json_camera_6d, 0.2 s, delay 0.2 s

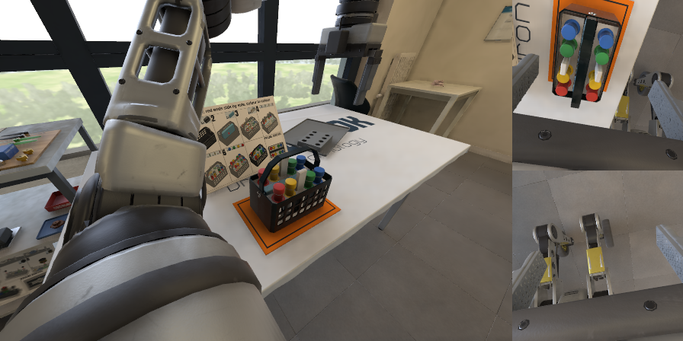R 369 170 11, 0 81 59, 53 50 -69, 110. L 186 -180 400, 0 81 58, 51 50 -70, 110. Base. Head 58 36. Camera 1191, 0 -81 -59
{"right": {"position": [0.369, 0.170, 0.011], "rotation": [0.848, -0.311, 0.429, 0.530, 0.497, -0.687], "gripper": 0.110}, "left": {"position": [0.186, -0.180, 0.400], "rotation": [0.862, -0.296, 0.412, 0.507, 0.498, -0.703], "gripper": 0.110}, "base": [0.000, 0.000, 0.000], "head": [1.012, 0.627]}

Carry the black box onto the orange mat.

{"right": {"position": [0.369, 0.170, 0.011], "rotation": [0.848, -0.311, 0.430, 0.530, 0.497, -0.687], "gripper": 0.110}, "left": {"position": [0.190, -0.183, 0.401], "rotation": [0.861, -0.300, 0.410, 0.509, 0.500, -0.701], "gripper": 0.110}, "base": [0.000, 0.000, 0.000], "head": [1.010, 0.627]}
